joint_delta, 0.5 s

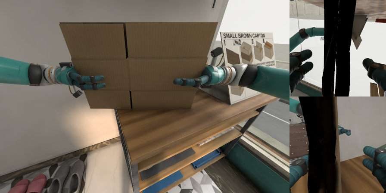R joints 40 41 -26 70 139 -70 -3, 511 -120 141, 7 100 -1, 100 -7 0, 86, tips 0 -52 145, 12 51 146, -12 51 146. L joints 69 50 -86 57 12 74 -32, 524 110 140, -5 -100 0, 100 -5 0, 85, tips 0 52 146, 12 -51 147, -12 -50 147. Torso joints 480. Base. Head -3 32. Camera 198 -5 257, 85 -4 -53, -5 -100 0

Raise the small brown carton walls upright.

R500497499504499502500501t500500500i500500500m500500500 L498500502497498507501487t500494500i500507500m500508500 B500500500
